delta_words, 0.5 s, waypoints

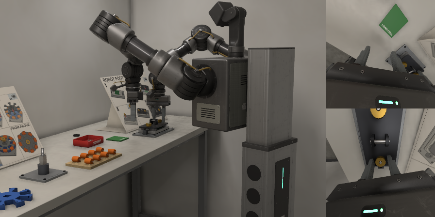R -25 375 2045, 0 100 0, -96 0 27, 37. L -134 323 1830, 0 100 0, -4 0 100, 58. Base. Camera 430, 0 15 99, 100 1 0

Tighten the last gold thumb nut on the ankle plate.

R right 0 cw 4 close 37 L right 0 B500500500
